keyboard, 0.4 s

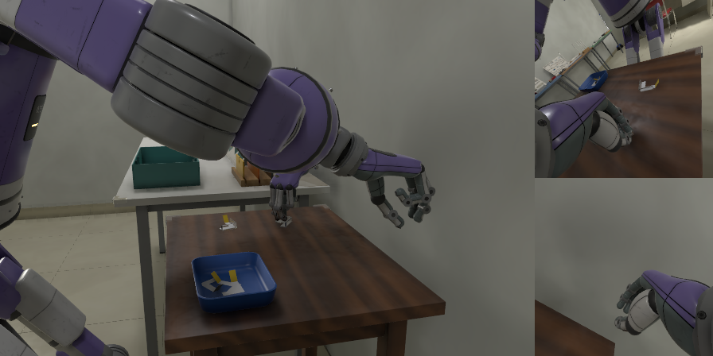R 219 208 620, 37 93 7, 91 -38 16, 13, tips 15 33 124, 23 61 125, 7 61 125, -10 40 66. L 35 311 940, -1 100 0, 49 0 87, 0, tips 16 -41 124, 24 -55 125, 7 -54 124, -10 -41 59. Base. Camera 331, 0 23 97, 100 0 0

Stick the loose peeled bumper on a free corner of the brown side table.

R> a6 r22 s2 i5 e4 j9 z17 thumb 0 -6 0 index 0 6 0 middle 0 5 0 L> d4 r52 s16 k6 q4 j3 ring 0 -1 -1
